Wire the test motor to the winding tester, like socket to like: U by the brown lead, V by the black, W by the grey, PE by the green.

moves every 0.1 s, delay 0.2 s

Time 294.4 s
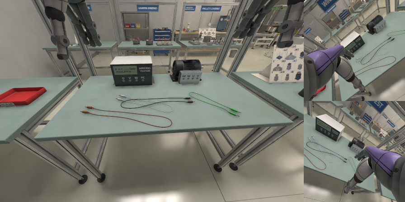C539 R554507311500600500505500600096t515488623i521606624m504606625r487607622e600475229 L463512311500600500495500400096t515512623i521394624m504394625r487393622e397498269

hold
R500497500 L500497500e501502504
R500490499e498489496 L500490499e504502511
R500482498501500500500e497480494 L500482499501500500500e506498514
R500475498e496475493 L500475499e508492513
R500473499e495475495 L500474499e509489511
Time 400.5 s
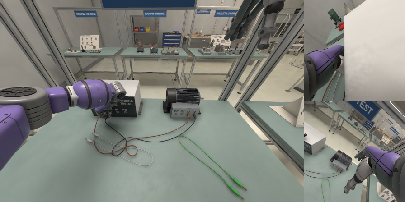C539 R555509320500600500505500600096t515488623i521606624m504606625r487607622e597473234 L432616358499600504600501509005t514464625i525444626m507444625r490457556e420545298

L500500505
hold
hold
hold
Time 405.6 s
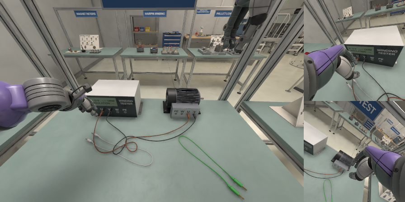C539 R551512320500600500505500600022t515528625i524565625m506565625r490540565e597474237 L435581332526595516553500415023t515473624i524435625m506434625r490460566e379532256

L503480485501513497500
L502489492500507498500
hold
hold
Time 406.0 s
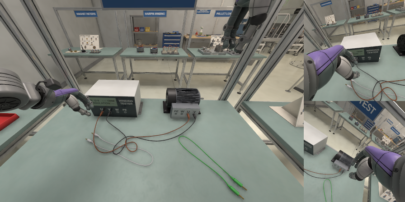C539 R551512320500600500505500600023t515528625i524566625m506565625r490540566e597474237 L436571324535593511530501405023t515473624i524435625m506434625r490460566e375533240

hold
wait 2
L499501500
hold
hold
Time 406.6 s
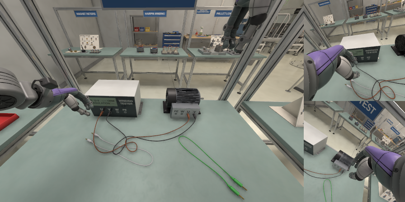C539 R551512320500600500505500600023t515528625i524566625m506565625r490540566e597474237 L437571323536593511529500404023t515473624i524435625m506434625r490460566e374533239

hold
B500501500
B500505500
B500510500
B500514501
R497500500 B500518501
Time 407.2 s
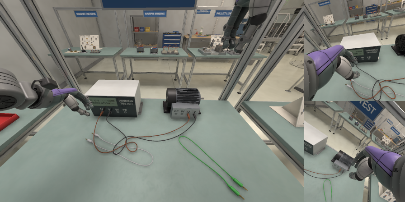C539 R551512320500600500505500600023t515528625i524566625m506565625r490540566e596474237 L436571323536593511529500404023t515473624i524435625m506434625r490460566e374533239

B500523501
B500527501
B500530501
B500532501
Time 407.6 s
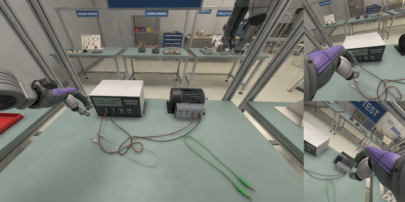C539 R551513320500600500505500600023t515528625i524566625m506565625r490540566e596474237 L436571323536593511529500404023t515473624i524435625m506434625r490460566e374533239

B500534501
B500535501
B500536501
B500537501
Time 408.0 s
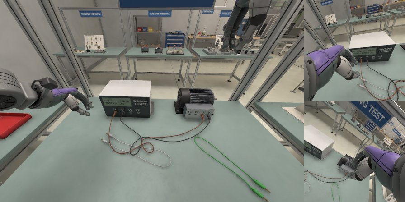C539 R551512320500600500505500600023t515528625i524566625m506565625r490540566e597474237 L436571323536593511529500404023t515473624i524435625m506434625r490460566e374533239

B500536501
B500535501
B500532501
B500530501
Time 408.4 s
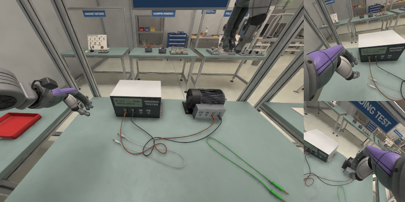C539 R551512320500600500505500600023t515528625i524566625m506565625r490540566e597474237 L436571323536593511529500404023t515473624i524435625m506434625r490460566e375533239

B500526501
B500523500
B500519500
B499514501
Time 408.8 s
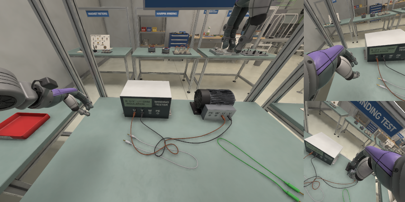C539 R551512320500600500505500600023t515528625i524566625m506565625r490540566e597474237 L436571323536593511529500404023t515473624i524435625m506434625r490460566e375533239

B499509501
B500505500
hold
hold
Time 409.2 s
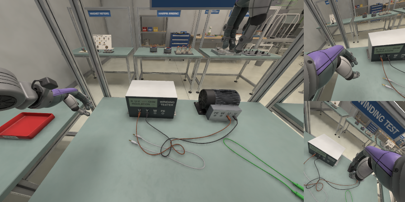C539 R551512320500600500505500600023t515528625i524566625m506565625r490540566e597474236 L436571323536593511529500404023t515473624i524435625m506434625r490460566e375533239

hold
hold
hold
hold
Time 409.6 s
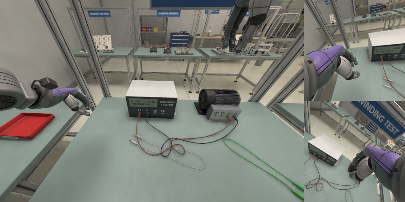C539 R551513320500600500505500600023t515528625i524566625m506565625r490540566e597474236 L436571323536593511529500404023t515473624i524435625m506434625r490460566e374533239

hold
hold
R502500500500501501500
R507500499500503502500
R513501498500505504500
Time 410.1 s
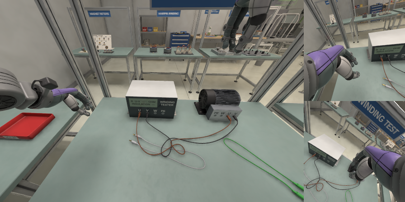C539 R551512320500600500505500600023t515528625i524566625m506565625r490540566e597474237 L436571323536593511529500404023t515473624i524435625m506434625r490460566e374533239

R519502496499507507500e511507490
R524504494499510509500e514510486
R528506493498512511500e517513484
R532509492497514514500e519518483
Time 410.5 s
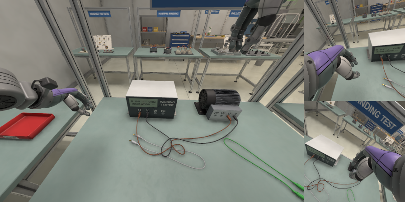C539 R556513319494600500512501599023t515528625i524566625m506565625r490540566e600477234 L436571323536593511529500404023t515473624i524435625m506434625r490460566e375533239

R534512491497515516500e522523481
R532518489496516518500e523528481
R529522488495516521500e524532482
R524527489494515523500e524538485
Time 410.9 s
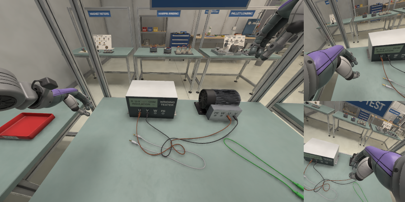C539 R569517315473596500531509595023t515528625i524566625m506565625r490540566e609485226 L436571323536593511529500404023t515473624i524435625m506434625r490460566e375533239

R517532490492514526500e523543488
R507537491490512527500e520547493
R496538493488510527500
R483540495486507528500
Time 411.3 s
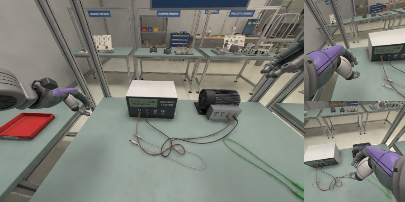C539 R578528310440580502545532583023t515528625i524566625m506565625r490540566e620502219 L436571324536593511529500404023t515473624i524435625m506434625r490460566e374533239

R471538497485503528500e510555514
R464538500484501524500e506557523
R464543507485499516500e500554531
R467549514487497506500e494550538
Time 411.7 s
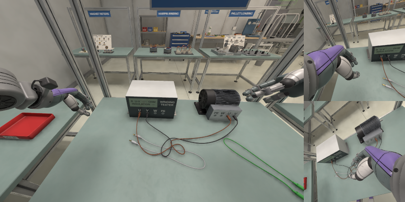C539 R570544308412547497533565569023t515528625i524566625m506565625r490540566e626525222 L436571323536593511529500404023t515473624i524435625m506434625r490460566e374533239

R462550517490495500500e487545546
R454548516491493496500e481538550
R446544514492491492500e475530555
R442538512495490489500e470521556
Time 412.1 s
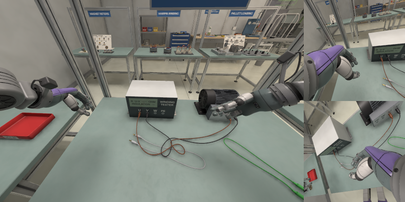C539 R554563312407533486520581555023t515528625i524566625m506565625r490540566e623547238 L436571323536593511529500404023t515473624i524435625m506434625r490460566e374533239

R439534508498489486500e466513555
R441530504500489483500e462505553
R444526502503489481500e459497551
R450522501506490480500e458491546
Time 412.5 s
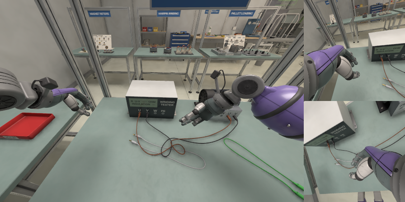C539 R529582317416544468524583551023t515528625i524566625m506565625r490540566e611558262 L436571323536593511529500404023t515473624i524435625m506434625r490460566e374533239

R456518501509490480500e457486541
R462515502512491480500e457481536
R467513502514492479500e457479532
R473509504515493481500e459478525
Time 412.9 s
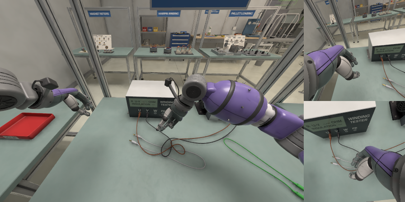C539 R508593318439569460538569562023t515528625i524566625m506565625r490540566e592555283 L436571324536593511529500404023t515473624i524435625m506434625r490460566e375533239

R478505505515493483500e462477520
R483503506515493484500e464478515
R486502507515494486500e469480511
R489499508515495488500e472481508
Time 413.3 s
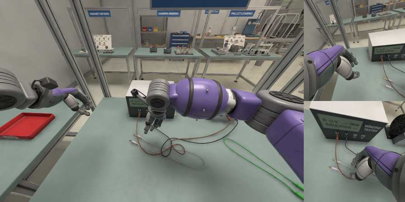C539 R496598320467590473546540579023t515528625i524566625m506565625r490540566e574544295 L436571323536593511529500404023t515473624i524435625m506434625r490460566e375533239

R491499507513496489500e475484506
R493498506511497492500e480487504
R495498505509497494500e485489503
R497498503506498496500e489492501
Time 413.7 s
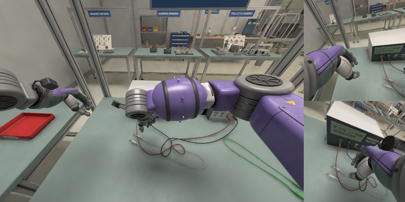C539 R492599324488599492544513589023t515528625i524566625m506565625r490540566e561537299 L436571324536593511529500404023t515473624i524435625m506434625r490460566e375533239

R498498502504499498500
hold
R500501500500500499500
hold
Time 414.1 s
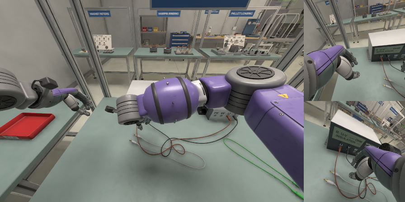C539 R490598326495600502542500591023t515528625i524566625m506565625r490540566e556533300 L436571324536593511529500404023t515473624i524435625m506434625r490460566e375533239

hold
R500514500
R500528500
R500530499
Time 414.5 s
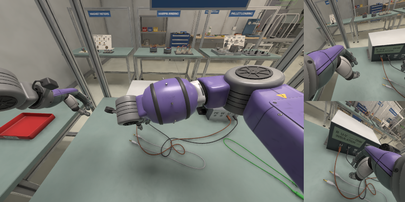C539 R490598326496600502542500591023t515528625i524566625m506565625r490540566e555533300 L436571324536593511529500404023t515473624i524435625m506434625r490460566e375533239

R500524500501500501500
R500516500e499507500
R500508500
hold
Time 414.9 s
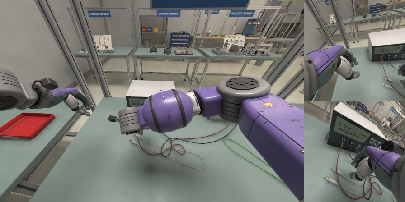C539 R490609326495600502542500591023t515528625i524566625m506565625r490540566e554540300 L436571324536593511529500404023t515473624i524435625m506434625r490460566e375533239

R500501500
hold
hold
hold
R496510502t500502500i500499501
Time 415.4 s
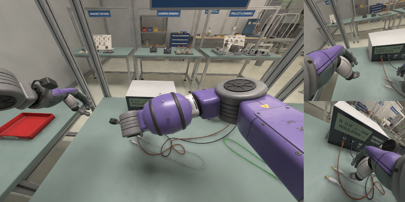C539 R490611326495600503542500591023t515528625i524566625m506565625r490540566e554541300 L436571323536593511529500404023t515473624i524435625m506434625r490460566e374533239

R492521504499500500500t500508498i500499500m500497499r500500499
R491527505t500502500i500499500m500498500
R492527504t500504499i500498499m500498499
R496526502t501508498i499495499m500496499r500500498e490513498
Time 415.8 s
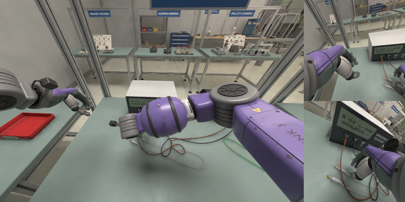C539 R488617327495600502542501591018t515532624i524565625m506564625r490540566e552544300 L436571323536593511529500404023t515473624i524435625m506434625r490460566e374533239

R498519501t500501500i499500500m500499500r500500501
R496511502t500504499i500498500m500497500r500500499
R493504503t499494502i501501501m500502501r500500501
R493500503500500499500
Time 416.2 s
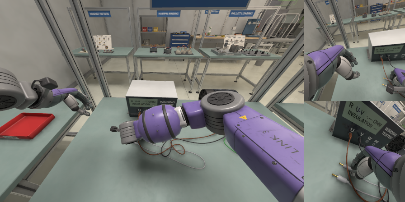C539 R486627328495600502542501591011t516536623i523563625m506561625r490540565e548550299 L436571323536593511529500404023t515473624i524435625m506434625r490460566e374533239

R496500502t500495501m500503501r500500501
R498500501t500497500m500503501
hold
hold
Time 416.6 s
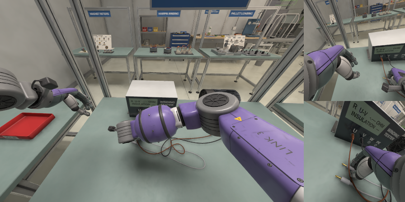C539 R484627330496600502542500591016t515532624i524563625m506562625r490540566e545551298 L436571323536593511529500404023t515473624i524435625m506434625r490460566e375533239

hold
hold
R499500501500499501500
R498500502
R499500502501499501500
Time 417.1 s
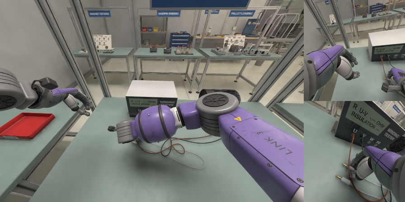C539 R484627330496600502542500591018t515530624i524563625m506563625r490540566e545551298 L436571323536593511529500404023t515473624i524435625m506434625r490460566e374533239

hold
hold
hold
Rt500505500i500495500m500495500
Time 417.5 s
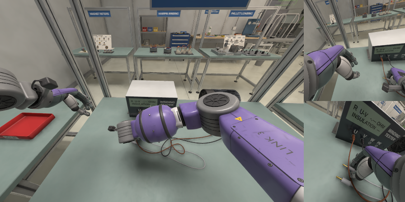C539 R483627330495600502541500591018t515530624i524563625m506564625r490540566e545551298 L436571323536593511529500404023t515473624i524435625m506434625r490460566e375533239

hold
Rt500505500i500494500m500495500
Rt500504500i500494500m500495500
Rt500499500i499499500m500495500
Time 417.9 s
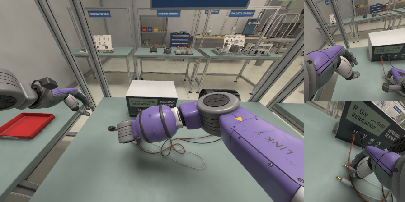C539 R483627330495600503541500591011t515534624i524559626m506560625r490540566e545551298 L436571323536593511529500404023t515473624i524435625m506434625r490460566e374533239

R499501500m500495500
Rt501505499i499496499m500499499
R500502499t501511497i499493498m500498498r500500498
Rt501516495i499491497m499496497r500500497
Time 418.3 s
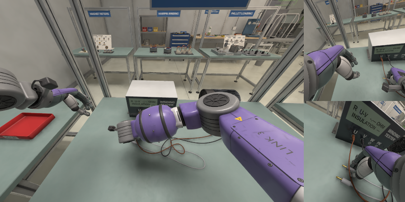C539 R483627330495600503541500591009t515532625i523558626m506555626r490540566e545551298 L436571323536593511529500404023t515473624i524435625m506434625r490460566e374533239

R500501500m499495497
Rr500500497
Rt502514496r500500497
Rm500495498
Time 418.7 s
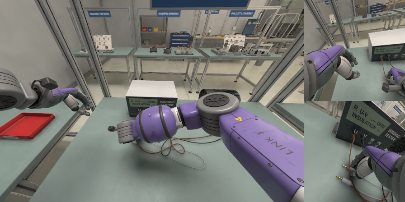C539 R483627330494600503541500591006t514535624i524556626m506556625r490540563e545551298 L436571323536593511529500404023t515473624i524435625m506434625r490460566e374533239

Rr500500497
hold
R505499498r500501497
R514496494499501500500
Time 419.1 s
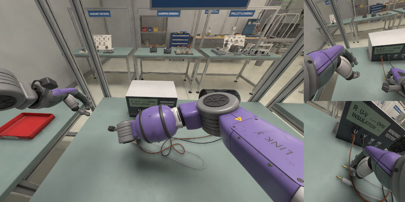C539 R483627330494600502541500591006t514535624i524556626m506556625r490540560e545551298 L436571323536593511529500404023t515473624i524435625m506434625r490460566e374533239

R516489494497507501500
R510480497494516502500r500501499
R504476500491524504500e498492501
R500475503490529506500e494494501
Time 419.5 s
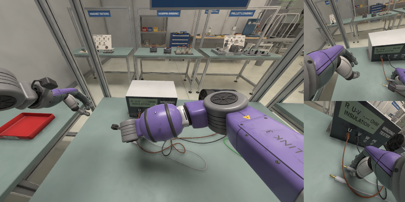C539 R488624328493600500548503588006t514535624i524556626m506556625r490541557e549550299 L436571323536593511529500404023t515473624i524435625m506434625r490460566e374533239

R503477505490531508500r500501499e498498501
R511484507490531509500e508502500
R519489509492531510500e516503499
R522493509493532511500
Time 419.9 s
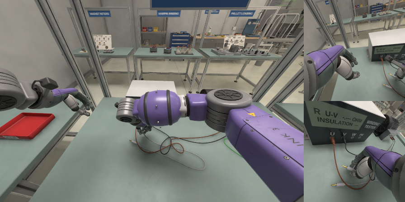C539 R489613329480598491579521558006t514535624i524556626m506556625r490542556e549548299 L436571323536593511529500404023t515473624i524435625m506434625r490460566e375533239

R523495509495531511500
R524496509496530511500
R523497507497526510500
R521498507499520508500
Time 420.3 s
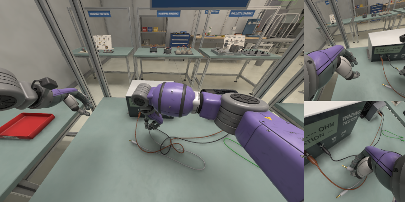C539 R498610333461592496591539513006t514535624i524556626m506556625r490543556e558550298 L436571323536593511529500404023t515473624i524435625m506434625r490460566e374533239

R514499505500512505500
R508499503500506503500
R504499502500503501500
R502500501500501500500
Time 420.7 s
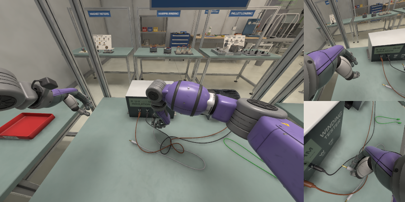C539 R505609336451587507586549488006t514535624i524556626m506556625r490543556e568553295 L436571323536593511529500404023t515473624i524435625m506434625r490460566e374533239

R500500500
Re501497501
R500500500500500500500
hold
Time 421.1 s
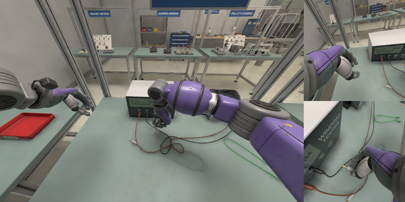C539 R506609336451587507586550487006t514535624i524556626m506556625r490543556e569553295 L436571323536593511529500404023t515473624i524435625m506434625r490460566e374533239

hold
hold
R500506507500501500500t503516494i498491497m500493496
R500512514499502500500t503518494m500492496
R500515518498503500500i498490497
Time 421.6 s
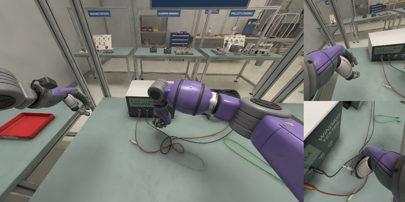C539 R506609336451587507586550487006t514535624i524556626m506556625r490543556e569552295 L436571323536593511529500404023t515473624i524435625m506434625r490460566e374533239

R501515519499503500500m499492496
R501511518
R501507515
R501503509t502519494i497489496m499492497
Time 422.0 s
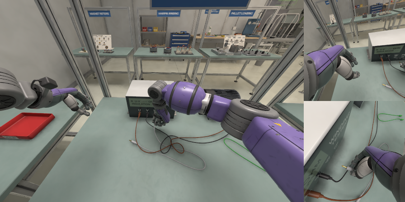C539 R506615344451587508585550482005t515535624i525556626m507556625r490543556e564554296 L436571323536593511529500404023t515473624i524435625m506434625r490460566e374533239

R500501503
hold
hold
R501500504501502500500
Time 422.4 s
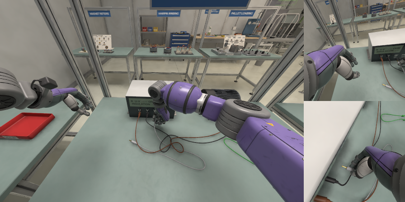C539 R507616348451587508585550482005t514535625i525556626m506556625r490543556e561555296 L436571323536593511529500404023t515473624i524435625m506434625r490460566e374533239

R501500508502503500500
R500499509502502500500
R500499508
R500500507
